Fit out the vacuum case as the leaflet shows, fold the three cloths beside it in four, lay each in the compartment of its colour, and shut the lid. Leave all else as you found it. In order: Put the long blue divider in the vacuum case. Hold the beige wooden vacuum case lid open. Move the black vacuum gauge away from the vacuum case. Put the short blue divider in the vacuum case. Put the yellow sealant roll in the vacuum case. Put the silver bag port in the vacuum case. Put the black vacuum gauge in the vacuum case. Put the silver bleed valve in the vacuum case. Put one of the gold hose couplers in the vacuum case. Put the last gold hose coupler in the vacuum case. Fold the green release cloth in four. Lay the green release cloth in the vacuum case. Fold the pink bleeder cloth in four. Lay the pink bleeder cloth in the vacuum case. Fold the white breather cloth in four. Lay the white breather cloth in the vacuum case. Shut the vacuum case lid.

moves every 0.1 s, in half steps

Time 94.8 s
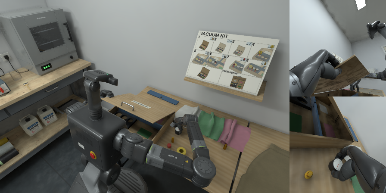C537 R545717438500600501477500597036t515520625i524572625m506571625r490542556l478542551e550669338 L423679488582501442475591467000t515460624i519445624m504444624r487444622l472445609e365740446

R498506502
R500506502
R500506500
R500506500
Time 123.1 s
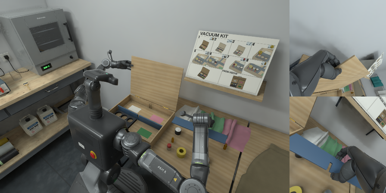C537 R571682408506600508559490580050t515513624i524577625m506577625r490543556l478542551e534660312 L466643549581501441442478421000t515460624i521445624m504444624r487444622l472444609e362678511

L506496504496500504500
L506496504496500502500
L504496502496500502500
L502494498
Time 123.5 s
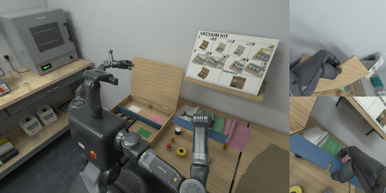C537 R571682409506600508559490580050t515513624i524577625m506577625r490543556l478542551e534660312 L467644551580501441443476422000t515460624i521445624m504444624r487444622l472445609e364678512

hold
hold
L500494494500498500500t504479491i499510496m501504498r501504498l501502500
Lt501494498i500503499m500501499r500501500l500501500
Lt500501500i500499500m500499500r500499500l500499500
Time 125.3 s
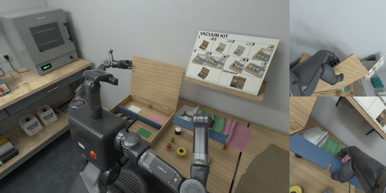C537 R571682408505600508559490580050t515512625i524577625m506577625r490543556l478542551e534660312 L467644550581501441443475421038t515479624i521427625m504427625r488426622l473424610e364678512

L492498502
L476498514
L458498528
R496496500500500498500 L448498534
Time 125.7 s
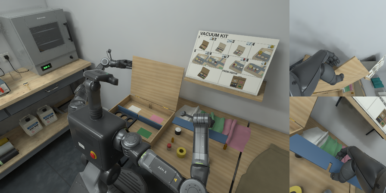C537 R571682408506600508559490580050t515512625i524577625m506577625r490543556l478542551e534660312 L462644554581501441443475421038t515479624i521427625m504427625r488426622l473424610e363677512

L448496528502502502500
L450498504510506510500
L448496482518510516500
L448494470522512522500
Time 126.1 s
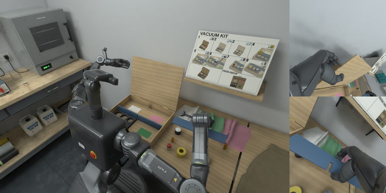C537 R571682409506599508559490580050t515512625i524577625m506577625r490543556l478542551e534660312 L451644554578513438442477422038t515479624i521427625m504427625r488426622l473424610e359675511

L448494470522514522500
L450496470524514522500
L454498468524512522500e474472494
L476496466524512522500e484474496
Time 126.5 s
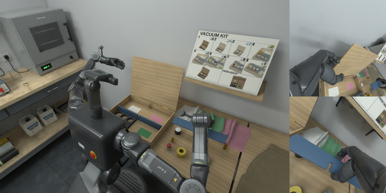C537 R571682408506599508559490580050t515512625i524577625m506577625r490543556l478542551e534660312 L442644549569532436439480424038t515479624i521427625m504427625r488426622l473424610e353670510

L496498464526512522500
R500498498 L508500462526512520500
L508498462528512520500
L508498460528512520500
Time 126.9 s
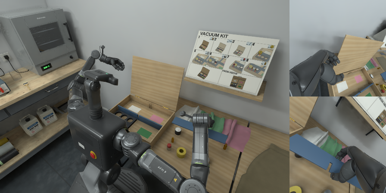C537 R571682408506599508559490580050t515512625i524577625m506577625r490543556l478542551e534660312 L442645540556557440434486426038t515479624i521427625m504427625r488426622l473424610e353666510

L508498460528512520500
L508498460526512520500
L508496462526510520500
L508498460526510520500
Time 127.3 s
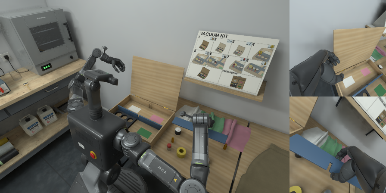C537 R571682408506599508559490580050t515512625i524577625m506577625r490543556l478542551e534660312 L443646533542575449430490429038t515479624i521427625m504427625r488426622l473424610e355662511

L506500464524510518500
Rt501534492 L504500478516508512500
hold
hold
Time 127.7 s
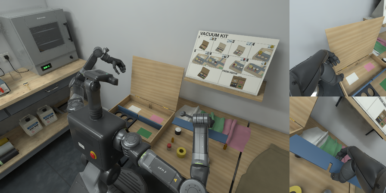C537 R571682408506599508559490580050t514512624i524577625m506577625r490543556l478542551e534660312 L444647529534583455428492431038t515479624i521427625m504427625r488426622l473424610e357660512

L496498500
hold
B499500500
B491499500
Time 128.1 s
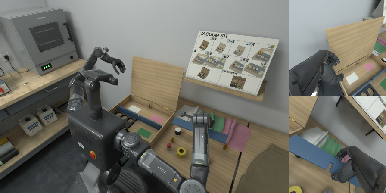C537 R571682408506599508559490580050t514512624i524577625m506577625r490543556l478542551e534660312 L444647529534582455428492431038t515479624i521427625m504427625r488426622l473424610e357660512

Rt504534492i499484497 B477497500
B463495501
B452493501
R496496492502500500500 B444492500
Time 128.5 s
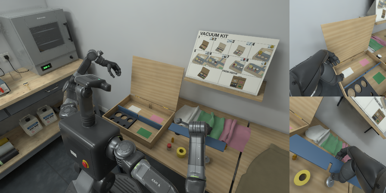C537 R564682396506599508559490580050t514512624i524577625m506577625r490543556l478542551e526660299 L436647516534582455428492431038t515479624i521427625m504427625r488426622l473424610e350660499

B442492500
B443492501
B450493501
B460494500
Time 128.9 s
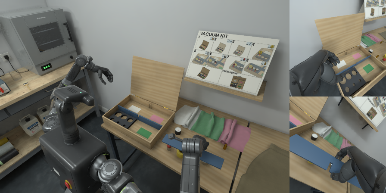C537 R552682372506599509559489580050t515512624i524577625m506577625r490543556l478542551e515660278 L424646492534582455428492431038t515479624i521427625m504427625r488426622l473424610e339660477

B472496500
B487498500
hold
hold
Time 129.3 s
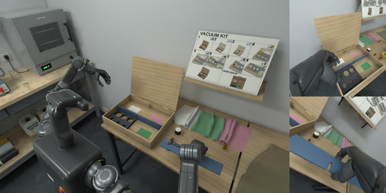C537 R550682368506599508559490580050t515512624i524577625m506577625r490543556l478542551e512660271 L422647488534582455428492431038t515479624i521427625m504427625r488426622l473424610e335660470

hold
hold
hold
hold
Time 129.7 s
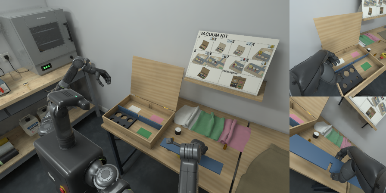C537 R549682367506599508559490580050t515512624i524577625m506577625r490543556l478542551e512660271 L422646488534582455428492431038t515479624i521427625m504427625r488426622l473424610e335660471

hold
hold
R486492520506500496500 L514500496502500504500
R474486540514500490500 L528500488504500506500
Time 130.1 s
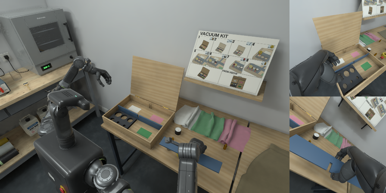C537 R548681370508599511559486580050t515512624i524577625m506577625r490543556l478542551e512660272 L424647487533583455428491431038t515479624i521427625m504427625r488426622l473424610e336660471

R468484550516500488500 L536500486506498508500
R468484552516500488500 L536500486506498508500
R468484552518500488500 L536500486506498508500
R470484550518500488500 L534500488506498508500
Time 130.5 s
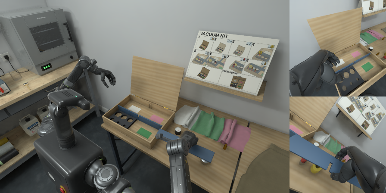C537 R542678382517596523557472577050t515512624i524577625m506577625r490543556l478542551e515659275 L431647485528587459430490430038t515479624i521427625m504427625r488426622l473424610e343658473

R470484548516500488500t504534492m499485496 L534500486504500508500
R470484550516500488500 L536500486504500508500
R470486550518500490500 L534500488506498508500
R468486550518500490500 L534500488506498508500
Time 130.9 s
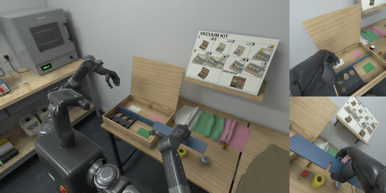C537 R537676391524592533555460573050t515512624i524577625m506577625r490543556l478542551e519660280 L438648482524589462431488429038t515479624i521427625m504427625r488426622l473424610e351655474

R468484548516500488500 L534500488506498508500
R466484548516500488500 L534498486506500508500
R466484550516500488500 L534500486506500508500
R466486550516500488500 L534500486506498508500
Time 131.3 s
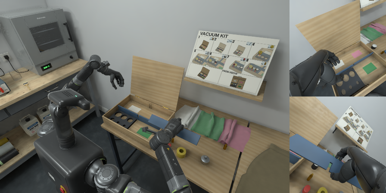C537 R531672404532584544550446567050t515512624i524577625m506577625r490543556l478542551e525660289 L446649480518593467432487428038t515479624i521427625m504427625r488426622l473424610e359652474

R466490546518500488500 L534500486504498506500
R464494544518500488500 L534500486504498506500
R462496542518500486500e522508554 L534500486506500508500
R462496540518500486500e520508556 L534500488506500508500
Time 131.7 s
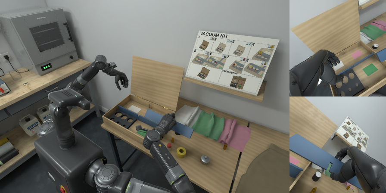C537 R524672413539574554544433560050t515512624i524577625m506577625r490543556l478542551e530662301 L454649477513595470433486427038t515479624i521427625m504427625r488426622l473424610e367649474

R462494540518500486500 L534500486506498508500
R462496542518500488500 L532500486506498508500
R462496542518500488500 L534500486506498508500
R462496542518500488500 L534500488504500508500e536482490
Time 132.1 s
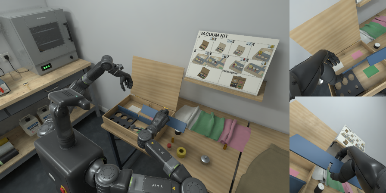C537 R517671423546563563538422550050t515512624i524577625m506577625r490543556l478542551e533666315 L461650475507596474435485425038t515479624i521427625m504427625r488426622l473424610e376646472

R460496542518500488500 L534500488506500508500e536478488
R462494542518500486500 L532500488506498508500
R462496542518500486500 L534500486506498508500
R464498540518500488500e492526570 L534502486506498508500
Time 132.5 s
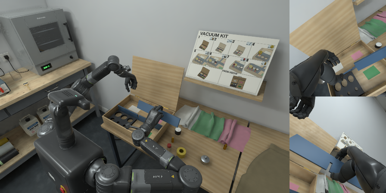C537 R509670432551550570530413540050t515512624i524577625m506577625r490543556l478542551e534672330 L469650472501597478437483424038t515479624i521427625m504427625r488426622l473424610e384641469

R464498542518500488500e490522568 L536502486506500506500
R464496542518500486500 L534500486504500506500
R462496542516500486500 L534498486504498508500
R462498542516500488500 L534500486506498508500
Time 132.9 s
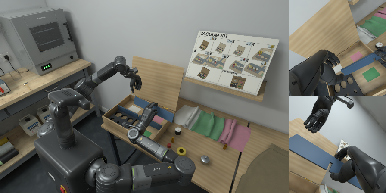C537 R502669441555536575522407529050t515512624i524577625m506577625r490543556l478542551e531677344 L476651470496598481438482423038t515479624i521427625m504427625r488426622l473424610e392638465

R462498544518500488500 L534502486506498508500e536478476
R462498544518498488500e478518558 L534500486506500508500e532470474
R462496544518498486500e474514556 L534500486506500508500e538474470
R466492540518500488500e474510550 L532498486506498506500
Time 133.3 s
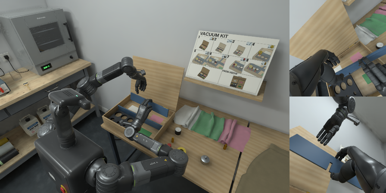C537 R495668451557521579513402517050t515512624i524577625m506577625r490543556l478542551e527682356 L484651467490598485440482422038t515479624i521427625m504427625r488426622l473424610e400633460

R476500524512500492500 L520502490504498504500
R490498510
hold
hold
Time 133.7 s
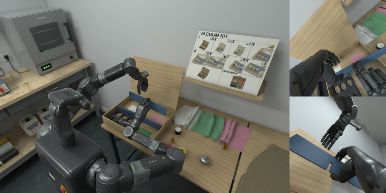C537 R494669453558517580511401513050t515512624i524577625m506577625r490543556l478542551e524683361 L486652467489598486440482422038t515479624i521427625m504427625r488426622l473424610e403632457

hold
hold
R496498500
L498500500
Rt502534492m500485496
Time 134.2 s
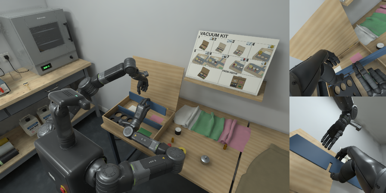C537 R493669453558517580511401513050t515512624i524577625m506577625r490543556l478542551e524683361 L486652467489598486440482422038t515479624i521427625m504427625r488426622l473424610e403632457

hold
hold
L496512498500502500500t500496501i500504501m500504500r500504500l500504500
L496526496500506498500
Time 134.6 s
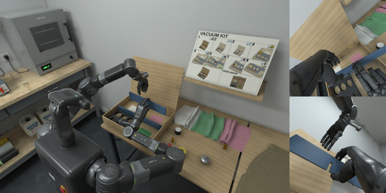C537 R493669453558517580511401513050t515512624i524577625m506577625r490543556l478542551e524683361 L485654467489598486440482422034t515478624i521429625m504429625r488428622l473426610e403633458

L494534496498506498500
L494532496498506498500t500492498i500504499m500503499
L494532496500506500500t500499500i500501500m500501500
L494532496500506500500t500501500
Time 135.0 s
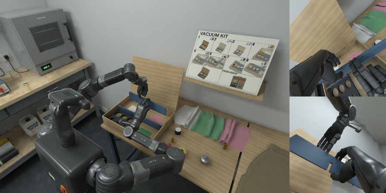C537 R493669453558517580511401513050t515512624i524577625m506577625r490543556l478542551e524683361 L485661466489598486436482425026t515473624i521432625m504432625r488430622l473428610e401638461

L496534496500506500500
L496532496500506498500
L496520496
hold
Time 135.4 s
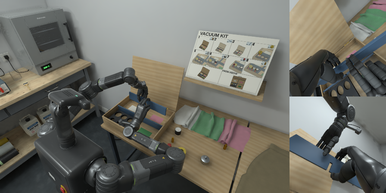C537 R493669453558517580511401513050t515512624i524577625m506577625r490543556l478542551e524683361 L484667466489598486433482427029t515475625i521432626m504431625r488430622l473428610e399642464

hold
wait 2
Lt500497500i500504500m500503500r500503500l500502500
Lt500494500i500507500m500505500r500505500l500505500
Lm500505500r500505500
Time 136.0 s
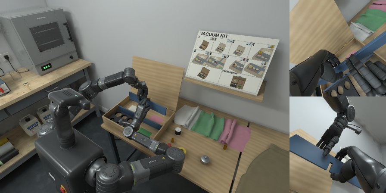C537 R493669453558517580511401513050t515512624i524577625m506577625r490543556l478542551e524683361 L484667466489598486433482427021t515472625i521436626m504435625r488434622l473431610e399642464

Lt500495500i500507500m500505500r500505500l500505500
Lt500495500i500507500m500505500r500505500l500505500
Lt500495500i500507500m500505500r500505500l500506500
Lt500495500i500507499m500505500r500506500l500506500
